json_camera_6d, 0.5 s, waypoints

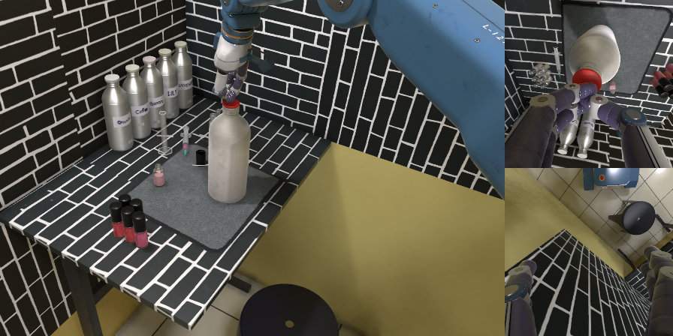R 576 -237 804, -7 80 60, -96 12 -26, 126, tips 0 -75 146, 12 74 147, -12 74 147. L -57 -153 910, -18 62 76, -48 62 -62, 0, tips 0 -3 141, 12 1 142, -12 -2 144. Camera 703, 7 -79 -61
{"right": {"position": [0.576, -0.237, 0.804], "rotation": [0.276, 0.595, -0.755, -0.959, 0.116, -0.259], "gripper": 0.126, "thumb": [0.000, -0.075, 0.146], "index": [0.012, 0.074, 0.147], "middle": [-0.012, 0.074, 0.147]}, "left": {"position": [-0.057, -0.153, 0.910], "rotation": [0.856, 0.482, -0.188, -0.483, 0.615, -0.623], "gripper": 0.000, "thumb": [0.000, -0.003, 0.141], "index": [0.012, 0.001, 0.142], "middle": [-0.012, -0.002, 0.144]}}

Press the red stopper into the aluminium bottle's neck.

{"right": {"position": [0.576, -0.237, 0.804], "rotation": [0.276, 0.595, -0.755, -0.959, 0.116, -0.259], "gripper": 0.126, "thumb": [0.000, -0.075, 0.146], "index": [0.012, 0.074, 0.147], "middle": [-0.012, 0.074, 0.147]}, "left": {"position": [-0.055, -0.162, 0.906], "rotation": [0.904, 0.412, -0.118, -0.385, 0.661, -0.643], "gripper": 0.000, "thumb": [0.000, -0.008, 0.137], "index": [0.012, 0.003, 0.142], "middle": [-0.012, 0.003, 0.142]}}
